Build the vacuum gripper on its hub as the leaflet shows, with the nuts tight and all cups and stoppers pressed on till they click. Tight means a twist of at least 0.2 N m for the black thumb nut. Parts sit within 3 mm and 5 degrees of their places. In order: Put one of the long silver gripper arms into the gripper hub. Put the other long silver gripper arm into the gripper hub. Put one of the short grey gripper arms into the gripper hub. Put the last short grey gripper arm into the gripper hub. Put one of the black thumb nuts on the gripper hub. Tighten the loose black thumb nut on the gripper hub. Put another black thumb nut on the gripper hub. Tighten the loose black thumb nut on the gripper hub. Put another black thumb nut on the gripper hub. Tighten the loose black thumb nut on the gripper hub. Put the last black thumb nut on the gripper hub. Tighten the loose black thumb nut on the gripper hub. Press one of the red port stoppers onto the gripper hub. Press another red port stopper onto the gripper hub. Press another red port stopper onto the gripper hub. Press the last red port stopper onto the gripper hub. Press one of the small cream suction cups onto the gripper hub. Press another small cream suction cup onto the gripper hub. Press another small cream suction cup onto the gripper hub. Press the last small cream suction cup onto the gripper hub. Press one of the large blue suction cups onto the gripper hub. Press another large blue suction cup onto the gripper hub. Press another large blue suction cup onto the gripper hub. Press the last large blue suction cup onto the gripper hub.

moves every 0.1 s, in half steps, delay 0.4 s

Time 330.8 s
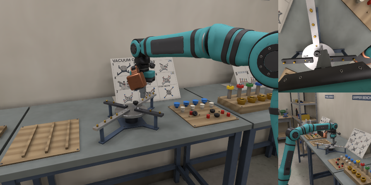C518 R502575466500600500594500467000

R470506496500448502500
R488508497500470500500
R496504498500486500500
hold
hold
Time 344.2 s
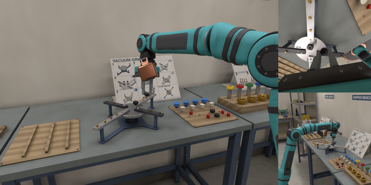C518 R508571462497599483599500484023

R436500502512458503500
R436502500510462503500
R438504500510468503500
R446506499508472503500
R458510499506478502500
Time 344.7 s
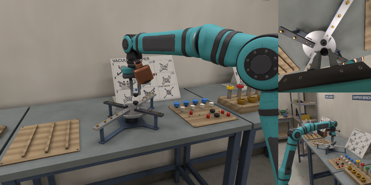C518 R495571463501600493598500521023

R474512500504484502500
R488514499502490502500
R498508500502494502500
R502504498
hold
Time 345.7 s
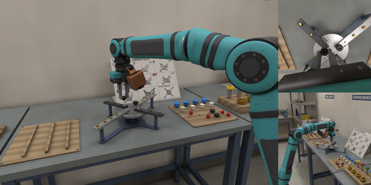C518 R482575463500600500590500544023

R504496500
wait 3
R504510498
R504522498
R504528498
R504526500
R504520500
R502516500
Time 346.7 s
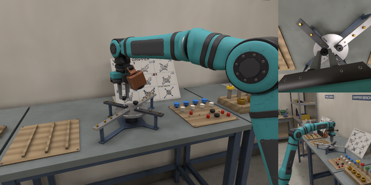C518 R482575463500600500590500544023

R502512498
R502508498
hold
R504502498
hold
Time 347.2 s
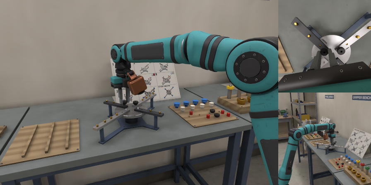C518 R482581463500600500590500544023

hold
R502502498500544500500
R502502498500588500500
R500502498500624500500
R500502500500640500500
R500502500498646500500
R500502502498648500500
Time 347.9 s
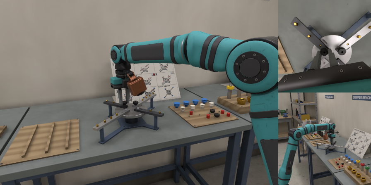C518 R482581463499600500592501540023

R500502502500648500500
R500502502500648500500
R502502504500648500500
R502502504500648500500
R504502504500648500500
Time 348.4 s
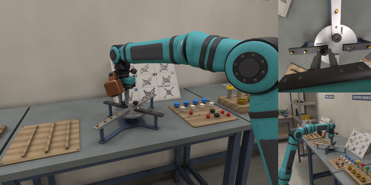C518 R481581463500600500586500449023

R504502504502646500500
R506502504502646500500
R506502504502648500500
R508502503502648500500
R508502503500648500500
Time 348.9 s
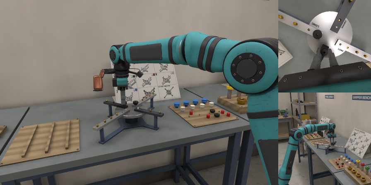C518 R481581464500600500499500400023

R508502503500648498500
R508502501500648498500
R508502501500648498500
R508502499502648498500
R508502499500648498500
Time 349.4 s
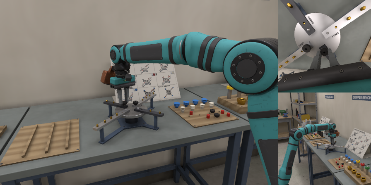C518 R481581464500600500419500442023

R508502497500648498500
R508502497500648498500
R506502494500648498500
R506502494500648498500
R504502494498646498500
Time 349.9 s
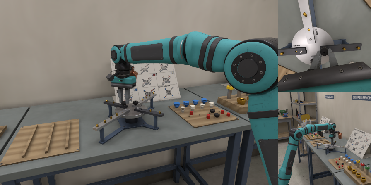C518 R482581464500600500414500551023

R504502494498646498500
R502502494498642500500
R502502496498606500500
R504502498498562500500
R504502498
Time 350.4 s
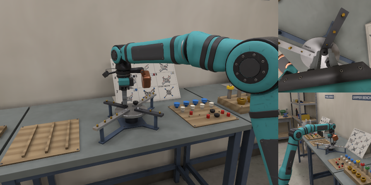C518 R482581464500600500501500600023

hold
hold
hold
R504502498500500498515
R504502498500500498510
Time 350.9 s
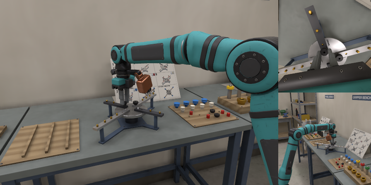C518 R482582463500600500562500578023

hold
R502496498
R502496500500480500500
R500498502500438500500
R498500504500398500500
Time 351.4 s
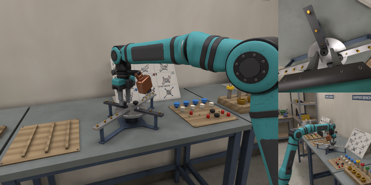C518 R483582463500600500563500578033

R498498504500372500500
R500498502500362500500
R502496500500360500500
R502496498500358500500
R502496498500358502500
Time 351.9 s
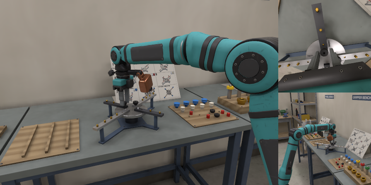C518 R482582463501600500540500592033

R502496498500360502500
R502496498500360502500
R502496498500360500500
R502498498500358500500
R502498500500358500500
